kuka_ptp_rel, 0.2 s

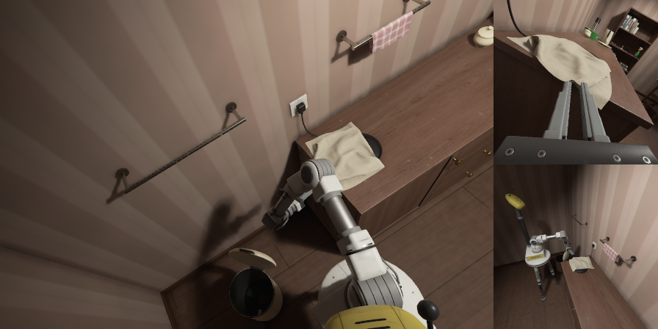R joints 15 77 36 104 71 -115 148, 477 -123 828, 19 -97 -13, -91 -22 34, 14. Torso joints 274. Camera -9 171 1973, 55 -8 -83, -48 -85 -23

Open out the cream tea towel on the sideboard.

PTP_REL {A1 -2.38, A2 -0.45, A3 -2.22, A4 -2.78, A5 8.01, A6 1.28, A7 8.57}
